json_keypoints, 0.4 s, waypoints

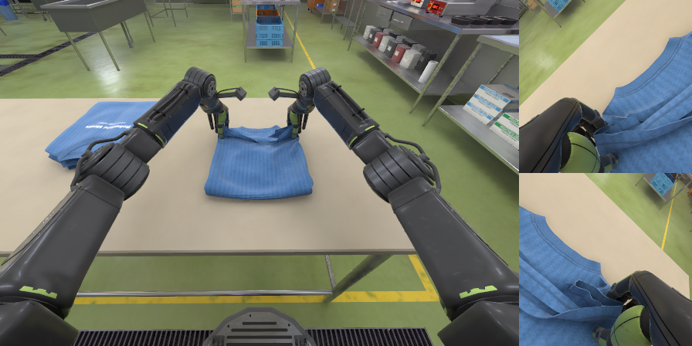R 691 -121 839, -14 -2 -99, 99 8 -14, 17, tips 15 30 124, 22 64 126, 4 62 125, -13 61 122, -28 65 110. L 691 130 839, -14 2 -99, -99 9 14, 17, tips 15 -31 124, 21 -63 125, 4 -62 125, -12 -63 122, -28 -64 110. Base. Head 0 47. Camera 104 0 1262, 68 0 -73, 0 -100 0
{"right": {"points": [707.2, -119.4, 957.7, 672.2, -123.0, 841.4, 709.2, -119.8, 836.3], "thumb": [14.8, 30.3, 124.3], "index": [21.5, 63.5, 125.8], "middle": [4.2, 62.0, 124.8], "ring": [-12.7, 61.2, 121.8], "little": [-27.9, 64.6, 109.6]}, "left": {"points": [708.1, 128.4, 957.5, 673.3, 132.1, 841.3, 709.5, 128.8, 836.1], "thumb": [14.9, -30.9, 124.5], "index": [21.0, -63.1, 125.3], "middle": [4.2, -62.1, 124.9], "ring": [-12.4, -63.2, 121.7], "little": [-28.1, -63.5, 109.5]}, "base": [0.0, 0.0, 0.000], "head": [-0.001, 0.821]}

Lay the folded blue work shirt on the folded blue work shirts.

{"right": {"points": [710.0, -115.1, 963.0, 680.5, -118.8, 843.1, 738.9, -112.3, 843.0], "thumb": [14.9, 20.4, 124.3], "index": [20.7, 73.0, 124.8], "middle": [4.1, 72.5, 124.9], "ring": [-12.7, 73.2, 121.8], "little": [-27.9, 75.4, 109.6]}, "left": {"points": [710.0, 123.1, 961.7, 680.3, 127.0, 841.8, 739.0, 120.1, 841.6], "thumb": [14.5, -20.6, 124.2], "index": [21.1, -73.1, 125.0], "middle": [4.1, -73.3, 125.4], "ring": [-12.4, -73.4, 121.7], "little": [-27.5, -75.5, 109.7]}, "base": [0.1, 0.0, 0.000]}
